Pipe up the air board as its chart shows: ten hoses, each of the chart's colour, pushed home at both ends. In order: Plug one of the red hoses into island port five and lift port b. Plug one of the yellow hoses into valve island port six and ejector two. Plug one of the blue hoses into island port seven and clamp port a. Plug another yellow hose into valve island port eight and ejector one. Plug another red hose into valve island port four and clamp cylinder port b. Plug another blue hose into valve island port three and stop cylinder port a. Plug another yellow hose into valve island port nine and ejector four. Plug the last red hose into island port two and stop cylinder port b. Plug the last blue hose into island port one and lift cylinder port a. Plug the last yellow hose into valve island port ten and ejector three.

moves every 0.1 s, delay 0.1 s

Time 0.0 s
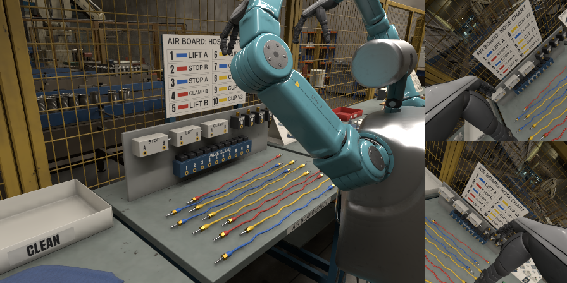C518 R583497519500600500429500571096t515488623i521606624m504606625e648499524 L522505463500600500571500429096t515512623i521394624m504394625e525510399

hold
Lm500502500
Li498500500m500519499
Li496500500m500544485
Li495500500m501556462
Li496500500m502544456
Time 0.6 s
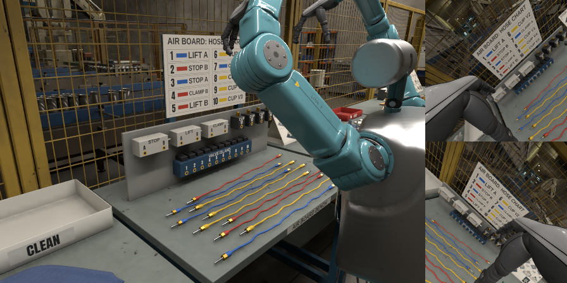C518 R583497519500600500429500571096t515488623i521606624m504606625e648499524 L522505463500600500571500429087t515512623i519395624m504425619e525510399

Lm502520467
Lm501505485
Lm501502493
Lm500500495
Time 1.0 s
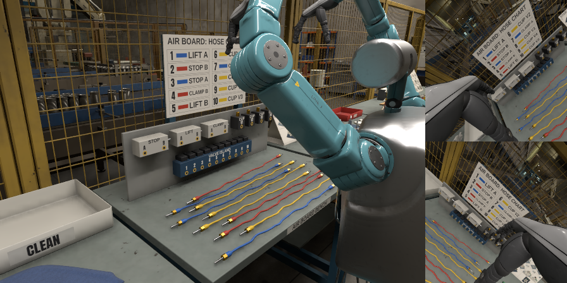C518 R583497519500600500429500571096t515488623i521606624m504606625e648499524 L522505463500600500571500429072t515512623i516395624m506456578e525510399

Rm500498500
Ri498500500m500481499
Ri496500500m500456485
Ri495500500m501444462
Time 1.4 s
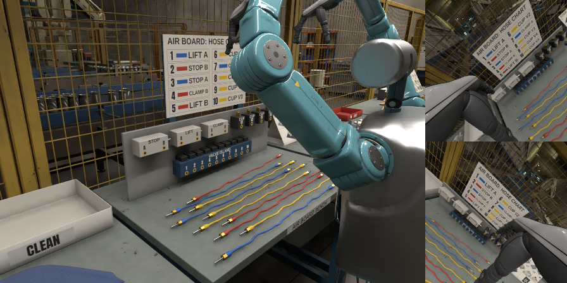C518 R583497519500600500429500571096t515488623i520606624m504596625e648499524 L522505463500600500571500429072t515512623i516395624m506456575e525510399

Ri496500500m502456456
Rm502480467
Rm501495485
Rm501498493
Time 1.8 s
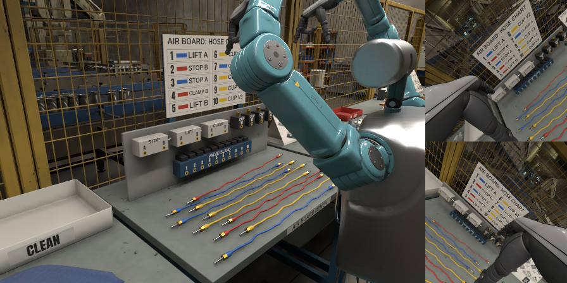C518 R583497519500600500429500571072t515488623i516605624m506544579e648499524 L522505463500600500571500429072t515512623i516395624m506456574e525510399

Rm500500495
R500498499 L500498500
R501492499e501492498 L501492499e502492499
R502484498e502485497 L502484498e503484498
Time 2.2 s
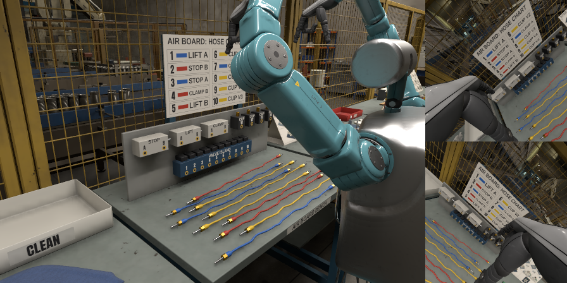C518 R583496519500600500429500571072t515488623i516605624m506544575e648499523 L522504463500600500571500429072t515512623i516395624m506456574e525510399

R502477498e502479495 L502477498e504479499
R501473499e499478493 L501473499e505477502
R500472501e498478493 L500473500e506476503
R500476501e500479495 L500476500e504478501
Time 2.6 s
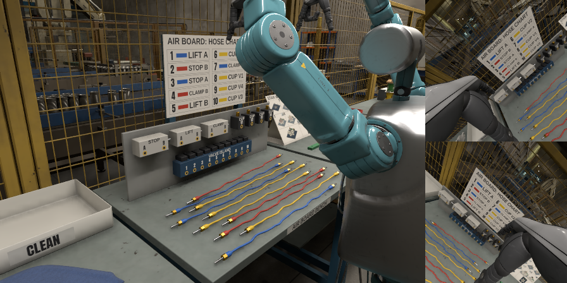C518 R584485518500600500429500571072t515488623i516605624m506544574e648491521 L523494462500600500571500429072t515512623i516395624m506456574e527502399

R500478500e500480496 L500478500e503479500
R500479500e501480497 L500479500e503480499
R499479500e500480497 L499479501e503480500
R499479501e500480498 L499479501e502480500
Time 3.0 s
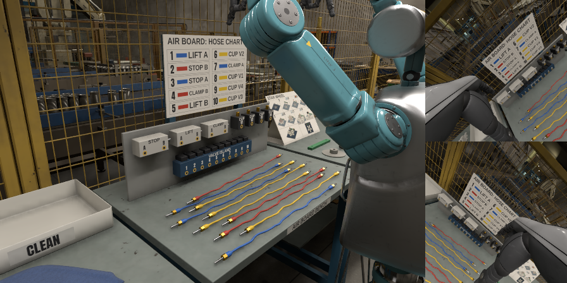C518 R584476518500600500429500571072t515488623i516605624m506544574e648482518 L523484462500600500571500429072t515512623i516395624m506456574e529492400

R499479501e500480498 L500479501e502479500
R499480501e500480498 L499480501e502480500
R499483501e501482501 L499483501e500482499
R498490501e502487504 L499490501e498488498
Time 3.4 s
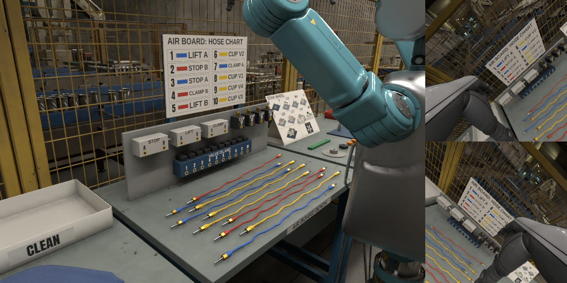C518 R584467518500600500429500571072t515488623i516605624m506544574e648473517 L522475462500600500571500429072t515512623i516395624m506456574e530484400

R498497501 L499497501
hold
R500500501
hold
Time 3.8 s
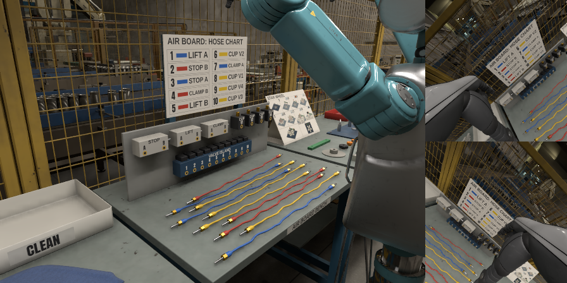C518 R583466519500600500429500571072t515488623i516605624m506544574e648470519 L522474463500600500571500429072t515512623i516395624m506456574e529481399

hold
L500499500
B506498500
B519493500
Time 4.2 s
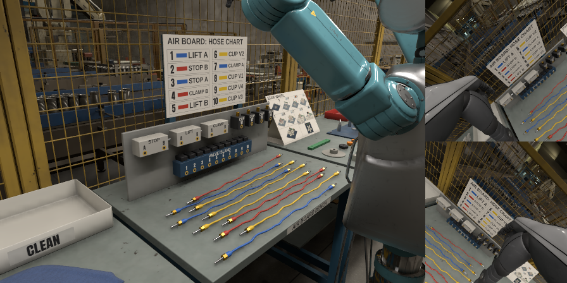C518 R583466519500600500429500571072t515488623i516605624m506544574e648470519 L522474463500600500571500429072t515512623i516395624m506456574e529480400

B533488501
B544485501
B550483501
B549483501
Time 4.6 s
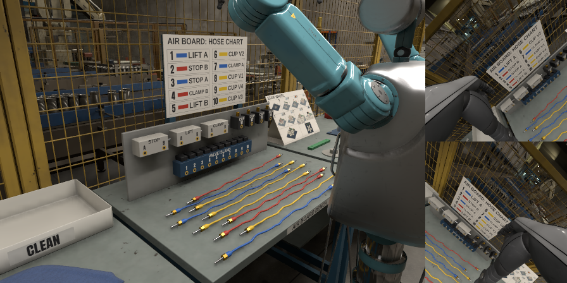C518 R576466534500600500429500571072t515488623i516605624m506544574e642470531 L515474478500600500571500430072t515512623i516395624m506456574e524481412

B542485501
B531489501
B516495501
hold
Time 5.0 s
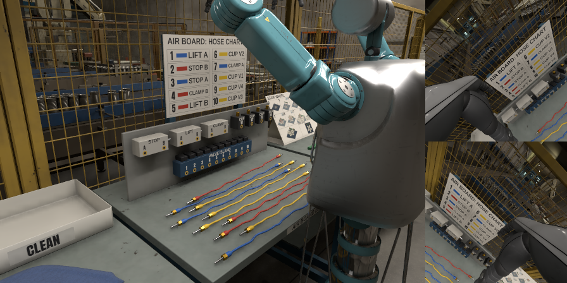C518 R567466551500600500429501570072t515488623i516605624m506544574e633470549 L506474495500600500571500430072t515512623i516395624m506456574e515480430

hold
hold
hold
hold
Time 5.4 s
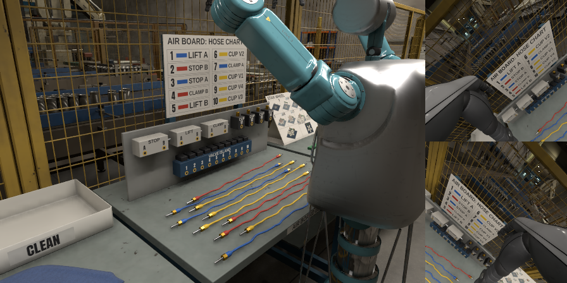C518 R568466549500600500429500570072t515488623i516605624m506544574e632470550 L507474492500600500571500430072t515512623i516395624m506456574e515480430

hold
hold
hold
hold
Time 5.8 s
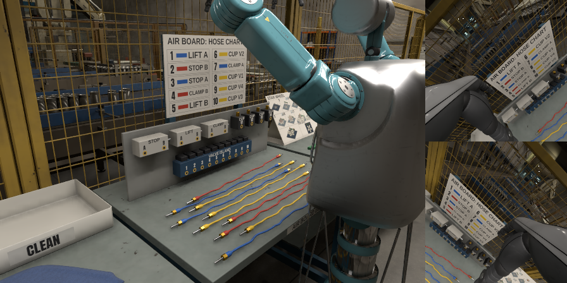C518 R568466549500600500429500570072t515488623i516605624m506544574e632470550 L507474493500600500571500430072t515512623i516395624m506456574e514480430

hold
R502511506t500502501i500498501e511503511 L497511499t500498501i500502501e495505492
R506524513i500495502e522507521 L494523498i500505502e491509483
R508537521500499500500t500505501e527515531 L491533498500499500500t500495501e489513476
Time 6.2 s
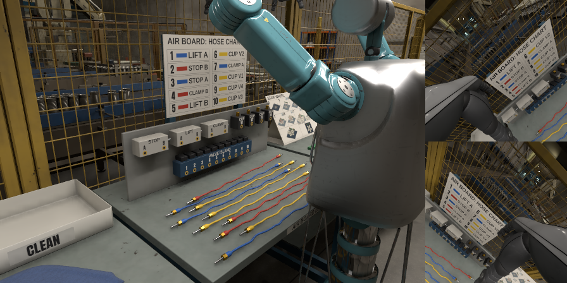C518 R569471552500600500429500570070t515489623i516604624m506544574e636471554 L505478493500600500571500430070t515511623i516396624m506456574e513482427

R509543525t500505501i500496501e529520534 L489540499t500495501i500504501e487518476
R510547527t500506501i500495500e528524533 L488544498t500494501i500505500e485523479
R510548526499499500500e527526531 L487545497500499499500e485525481
R510548526t500503500i500496500 L487544497t500497500i500504500
